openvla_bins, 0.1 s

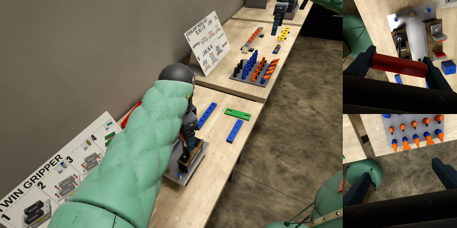R 516 -422 956, 11 71 69, 54 -63 56, 110. L 34 72 611, 10 71 69, -47 -58 66, 83. Base. Camera 738, -11 -71 -70

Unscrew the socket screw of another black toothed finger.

128 128 128 128 128 128 255 128 127 127 129 126 125 139 128 128 128
